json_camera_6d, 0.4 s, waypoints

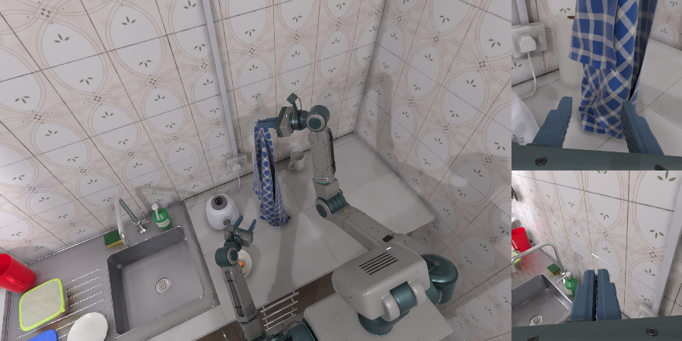R 20 -168 1071, -88 1 48, 31 -75 58, 2. L -35 217 1277, 36 -51 78, 93 23 -28, 50. Camera 2236, -8 -63 -77
{"right": {"position": [0.020, -0.168, 1.071], "rotation": [-0.368, -0.658, -0.657, 0.306, -0.753, 0.582], "gripper": 0.002}, "left": {"position": [-0.035, 0.217, 1.277], "rotation": [0.034, -0.827, -0.561, 0.932, 0.228, -0.281], "gripper": 0.050}}

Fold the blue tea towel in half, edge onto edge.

{"right": {"position": [0.006, -0.166, 1.071], "rotation": [-0.368, -0.657, -0.658, 0.306, -0.753, 0.582], "gripper": 0.002}, "left": {"position": [-0.033, 0.216, 1.285], "rotation": [-0.006, -0.758, -0.653, 0.957, 0.186, -0.223], "gripper": 0.050}}
